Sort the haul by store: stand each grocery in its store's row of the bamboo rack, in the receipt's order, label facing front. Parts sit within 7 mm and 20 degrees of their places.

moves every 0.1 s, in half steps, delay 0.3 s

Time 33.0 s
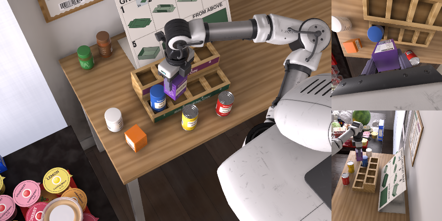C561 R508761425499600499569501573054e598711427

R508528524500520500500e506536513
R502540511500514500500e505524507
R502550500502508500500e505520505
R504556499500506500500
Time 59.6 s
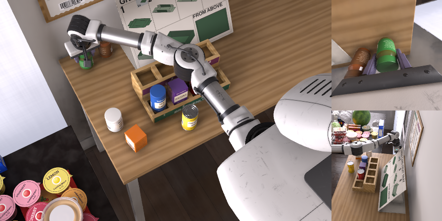C561 R425794473488597523413501450050e517740428

R524456480500524500500
R534462477500532500500
R541462473500536500500
R546464469500538500500
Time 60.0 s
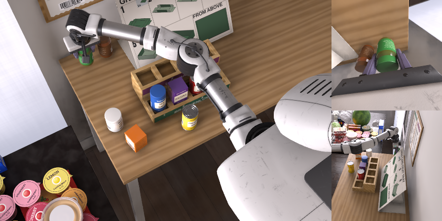C561 R428785470489597524410501456050e520735428

R544466467500538500500
R544468469498540500500
R542468471498540500500
R542468471498540500500e521484506
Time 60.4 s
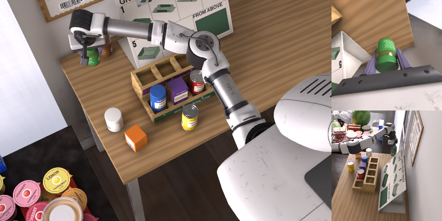C561 R436777464495596526402501480050e527729431

R542468471500540500500
R542468471500540500500
R543470473500540500500
R543472473498538500500
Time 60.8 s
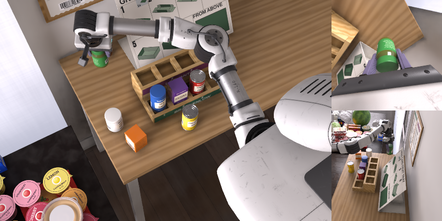C561 R445771458503597526400500508050e532725432

R545472475498540500500
R546480481500540500500
R548488492500540500500
R547492498500538500500
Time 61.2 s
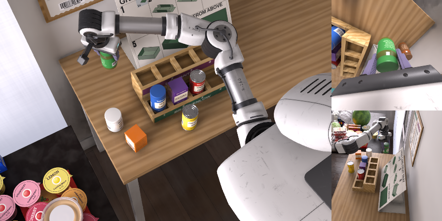C561 R454765453509597524406500535050e538721433

R548494502498538500500
R546496504498540498500
R546498502498540498500
R547498500500540500500
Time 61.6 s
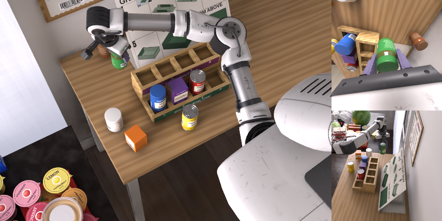C561 R463763451515597521420500560050e544718434

R549496496500538500500
R549496496500538500500
R549498498500540500500
R549500500500540500500
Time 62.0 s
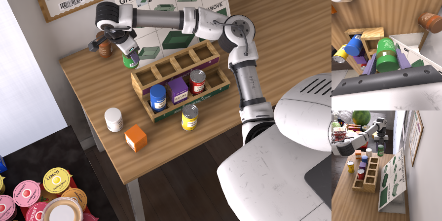C561 R473763452521597515440501580050e550717435

R547500500500540500500
R547500500500538500500
R545498499500536500500
R531498499498524500500
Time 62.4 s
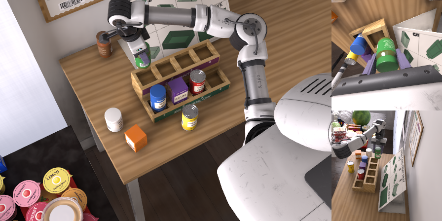C561 R483763451524597508465501594050e558717436

hold
hold
hold
R520498501500516500500
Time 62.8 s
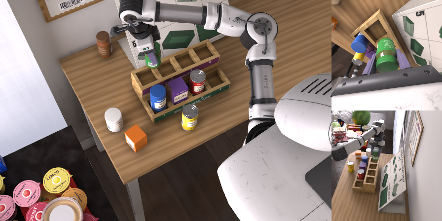C561 R491763451525597503485501599050e565716436

R538498502500532500500
R548498502500538500500
R547498498500538498500
R545500498500540498500
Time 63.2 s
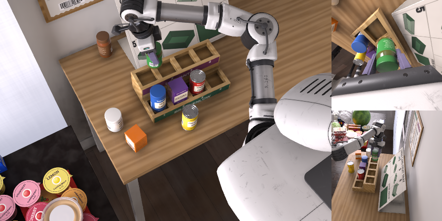C561 R493763451525597501493501600050e566716436

R545500498500540500500
R545498499500540500500
R547496500500538500500
R547498498500538500500
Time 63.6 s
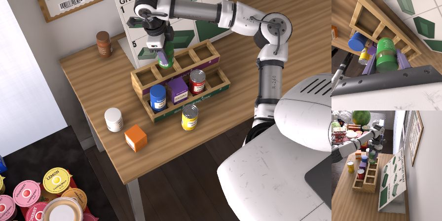C561 R503763451525597494521501598050e575715435

R549498498500540500500
R547498500500540500500
R545498499500540500500
R545498499498538500500
